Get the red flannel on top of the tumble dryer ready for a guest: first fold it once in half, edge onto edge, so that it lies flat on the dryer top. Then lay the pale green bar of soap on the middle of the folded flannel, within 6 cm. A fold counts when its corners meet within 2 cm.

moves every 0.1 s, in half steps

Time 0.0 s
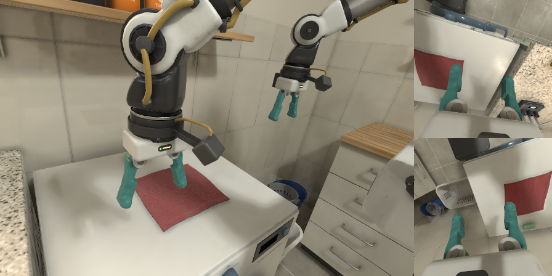C524 R555539383500600500423500437072e623450366 L488554314500600500423500437072e549452306

R503498499 L503498499
R503502499 L503502499
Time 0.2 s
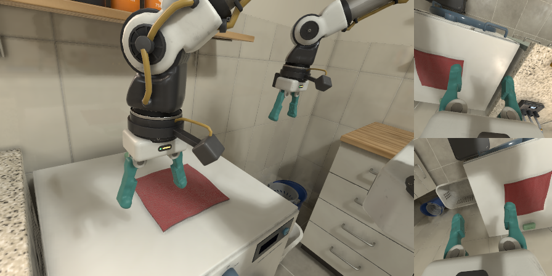C524 R555539383500600500423500437072e623450366 L488554314500600500423500437072e549452306

R503514499e500516500 L503512499e500516500
R504530500e500532500 L504528502e500532500
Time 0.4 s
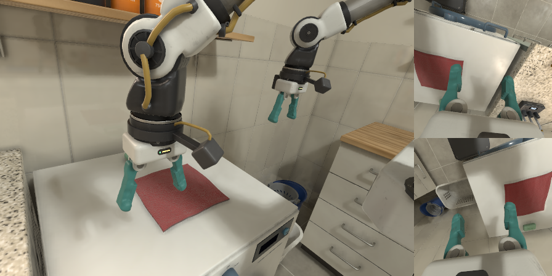C524 R555541383500600500423500437072e622451366 L488556314500600500423500436072e549453306

R504544500e500546500 L504542502e500546500
R502552501e496550500 L503554499e495550502
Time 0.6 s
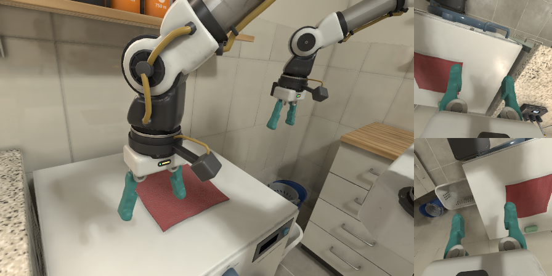C524 R555545383500600500423500437072e623455366 L488559314500600500423500437072e549458306

R502552501e495548502 L503552499e495550502
R503548499e497546501 L503548499e497546501
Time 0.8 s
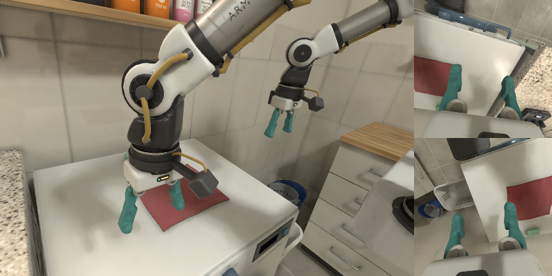C524 R555552383500600500423500437072e622460366 L488566314500600500423500437072e548463307

R504542500e500544500 L504542500e500544500
R504542500e500544500 L504542500e498546499
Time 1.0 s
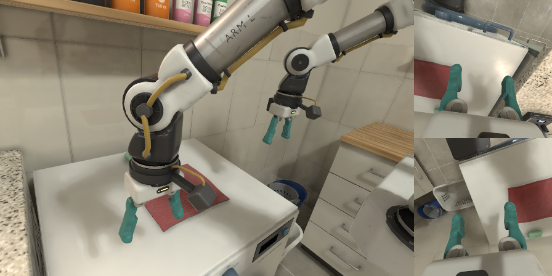C524 R555556383500600500423500437072e622465366 L488571314500600500423500437072e548467307

R503542499e500544500 L503540499e500544500
R503542499e500546500 L503540499e500546500
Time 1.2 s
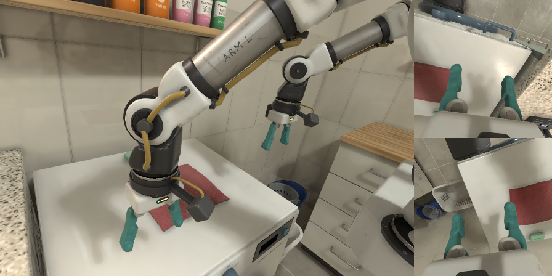C524 R555560383500600500423500437072e622469366 L488574314500600500423500436072e548472306

R503542499e500546500 L502542501e500546500
R503542499e500546500 L502542501e500546500
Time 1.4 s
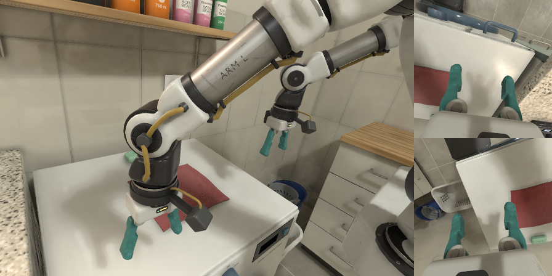C524 R555565383500600500423500437072e622474366 L488580314500600500423500437072e548476306

R503536499e503544499 L503536499e503544499
R502520501e504532500 L503520499e505530498
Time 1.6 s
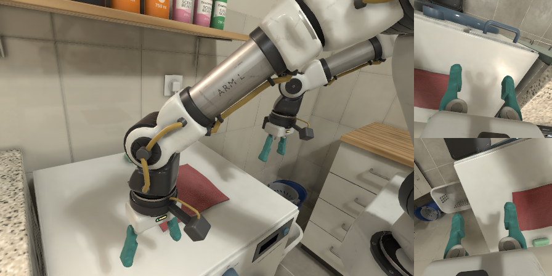C524 R555569383500600500423500437072e622478366 L488584314500600500423500437072e549481306

hold
hold
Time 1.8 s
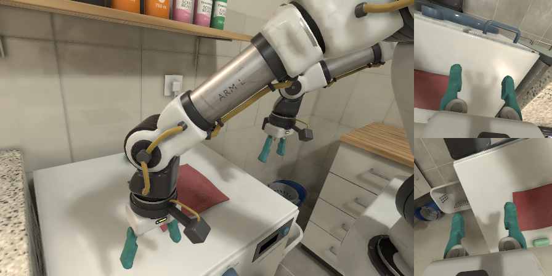C524 R555569383500600500423500437072e623480366 L488584314500600500423500437072e549482306

R503500499
hold
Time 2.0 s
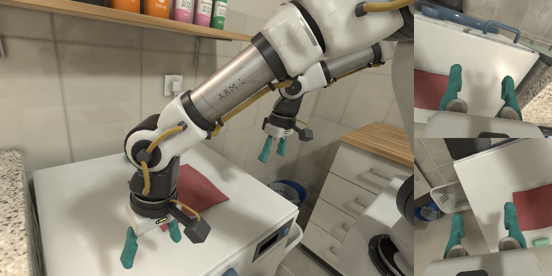C524 R555569383500600500423500437072e623480366 L488584314500600500423500437072e549482306

R503500499
R503500499499500502464 L504498502500502500464
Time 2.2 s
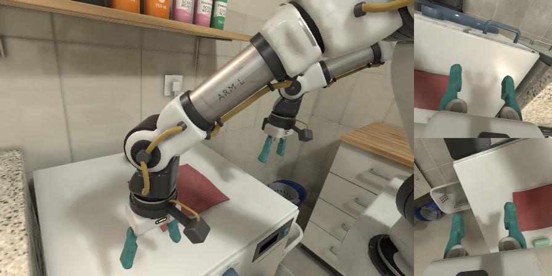C524 R555569383500600500423500437072e623480366 L488584314500600500423500437072e549482306

R499502497501492507500 L503498508500510500500
R493506497505484513500 L504500515500522500500
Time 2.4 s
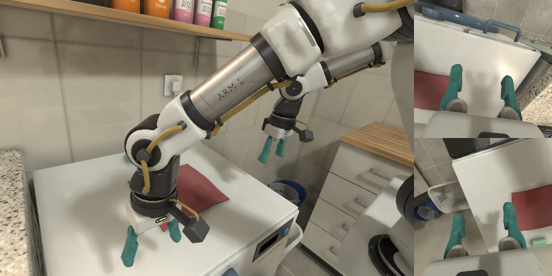C524 R555569383497600500425498434060e623480366 L488584315500600500420500440062e549482306

R483514494506468516500 L504502526500536500500
R475522493505456513500 L502502534500548500500
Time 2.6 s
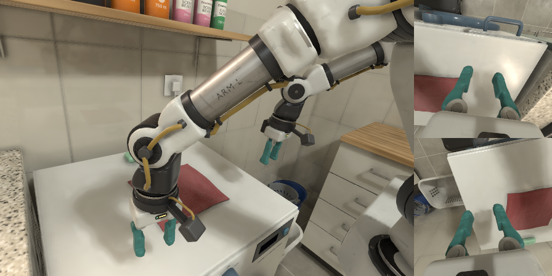C524 R552571382492600502433496426036e623479366 L488584317500600500413500451036e549483307

R468528494504444506500 L501502540502556501500
R463530494502440501500 L502504543502560501500
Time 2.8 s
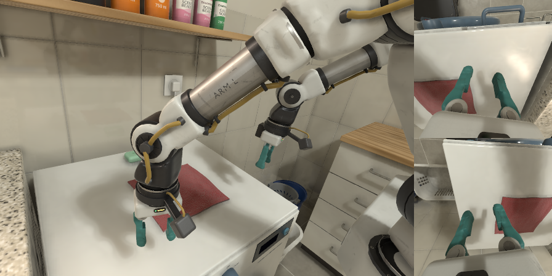C524 R549574382490600501450496414036e621481367 L488585322500600500405500470036e548483307

R462530491502438501500 L504504544500560500500
R463530490501438503500 L504504544499560502500
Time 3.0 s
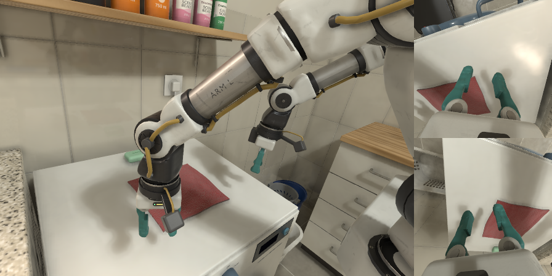C524 R544577381490600499469496405036e617484369 L488585326501600500400501491036e547484308

R463530490500438504500 L504504544499560502500
R465530491500438504500 L502506543502560501500
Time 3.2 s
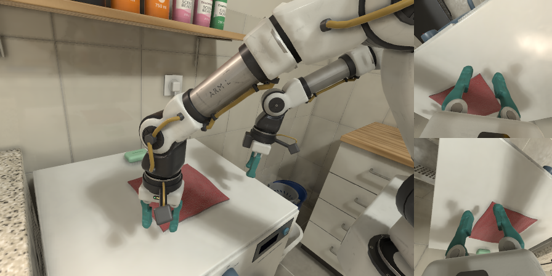C524 R541581380490599497490496401036e614487371 L488586330500600500401500512036e546485309

R465532491502438505500 L502510543500560500500
R462532491501438507500 L503512541500560500500
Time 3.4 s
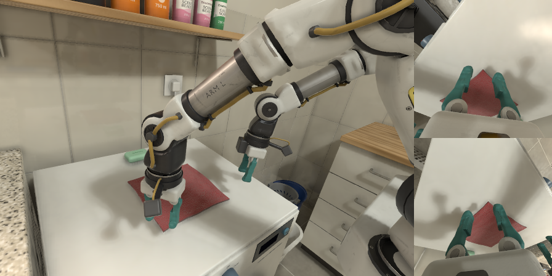C524 R538583379489599496507496400036e610491374 L488587334500600500404500527036e545486309

R464532492501438507500 L504516539500560500500
R464532492500438509500 L504518539502560501500
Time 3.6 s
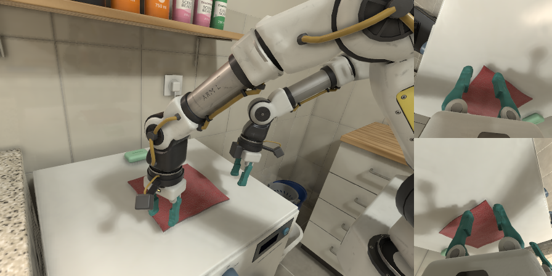C524 R534587378488599493528497404036e607495376 L488589338500600500412500547036e543487310

R468532492500442509500 L503520537502558501500
R469530490501446507500 L503520532502552501500
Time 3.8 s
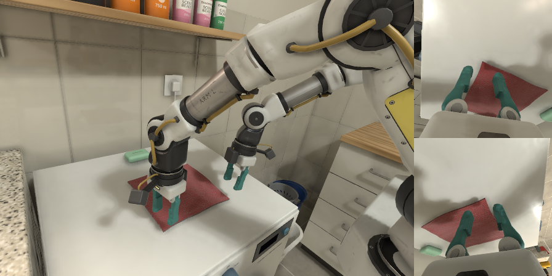C524 R529591377487599490552498414036e605499378 L488591342500600500426500568036e541489311

R472528494502462505500 L503522528500538500500
R475526493500478504500 L504522526500522500500
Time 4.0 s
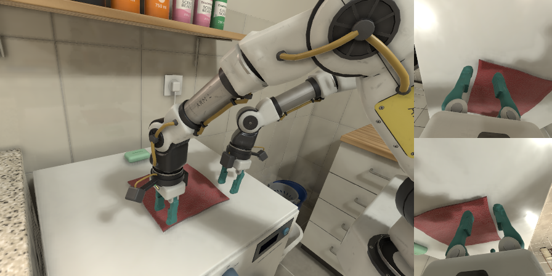C524 R526594377487599489562499421036e602503379 L488594345501600500435500576036e539491311

R485516495 L503514517
R495506498
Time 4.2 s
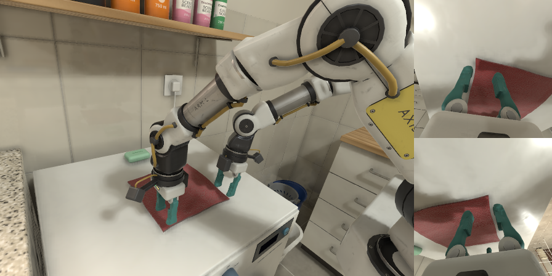C524 R524595376487598489564499423036e601506380 L488595347501600500436501577036e538493313

hold
hold
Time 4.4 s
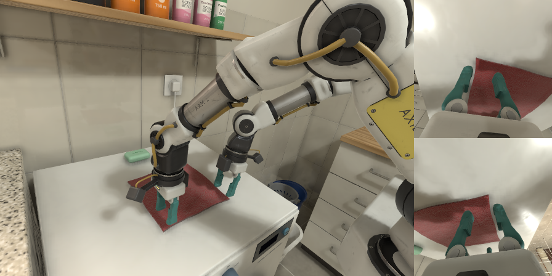C524 R524596376487598489563500423036e600506379 L488595347500600500436500577036e538493313

hold
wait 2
R504496500 L504496500
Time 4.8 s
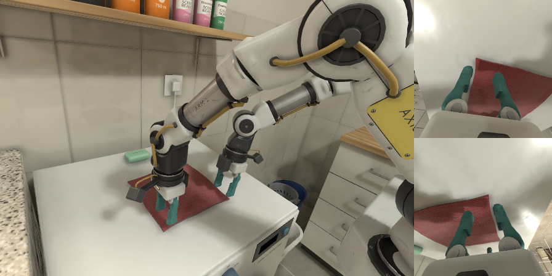C524 R524596376487598489563500423036e600506380 L488595347500600500436500577036e538493313

hold
R504496500
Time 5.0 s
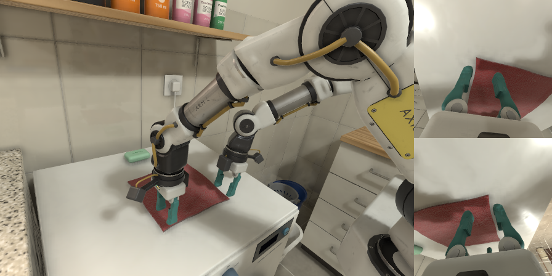C524 R525595376487598489563500422036e601506380 L488595347500600500436500577036e538492313

hold
hold
R503504499 L503502499500502500500
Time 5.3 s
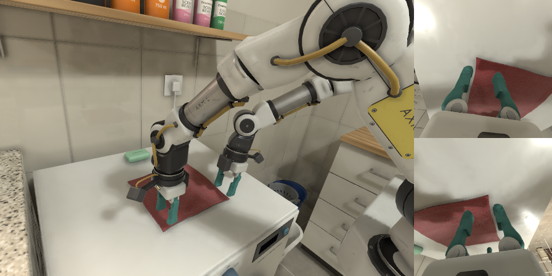C524 R525595376487598489563500422036e601506380 L488595347500600500436500577036e538492313

R503514499 L506514496
R503524497 L506524496
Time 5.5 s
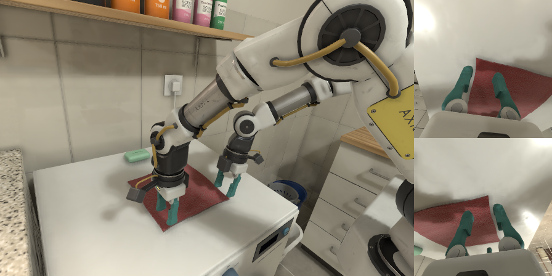C524 R525596376487598489563500422036e600506380 L489596346500600500437500577036e538493313

R503526497 L506528496
R503522499 L503522497501502503500
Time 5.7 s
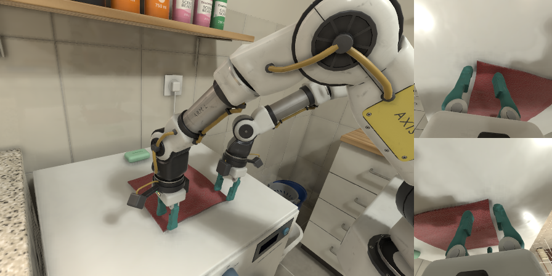C524 R525600376487598489563500422036e600508380 L489599346501600500437500578036e537494313

R503514499 L505516498
R503510499502498501500 L504510500
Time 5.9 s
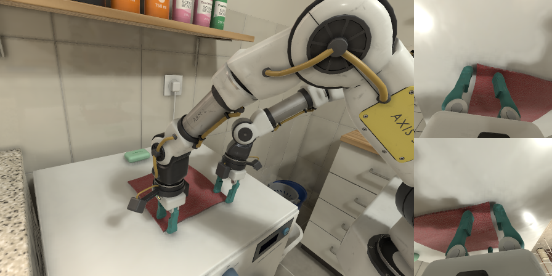C524 R525601376487598489563500422036e599509380 L489601346500600500437500578036e536495313

R503508499 L504506500
R501506498 L503506499
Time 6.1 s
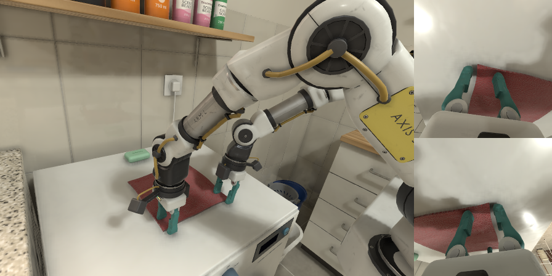C524 R525602376486598489564501423036e599509380 L489602346499600501438499578036e536495313

hold
R501504498498500499500 L503504499
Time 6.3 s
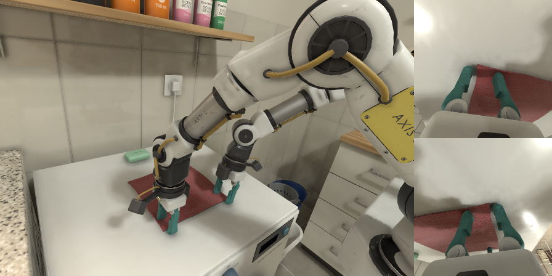C524 R525602376486598490564501423036e599509379 L489602346499600501438499578036e536495313

hold
hold
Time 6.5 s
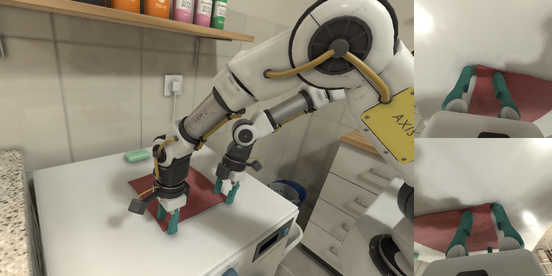C524 R525602376486598490564501423036e599509380 L489602346499600501438499578036e536495313

R503504499498500499464 L503504499498500499464
hold
hold
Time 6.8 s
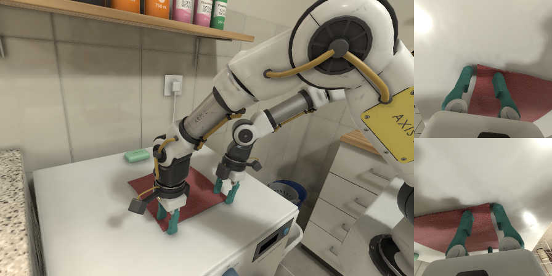C524 R525602376486598489563501423036e599509380 L489602346499600501438499578036e536495313

hold
R503504497
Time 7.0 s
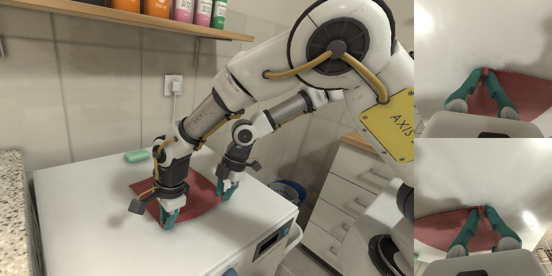C524 R524602376486598489563500423004e599509380 L489602346499600501438499578004e536495313

L503500499
hold
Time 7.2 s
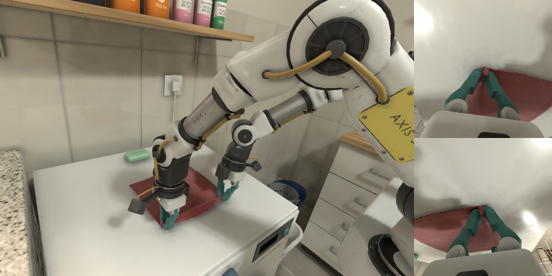C524 R525602376486598489563500423003e599509380 L489602346499600500438499578004e536495313

hold
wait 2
R498478504502500501500 L498476505
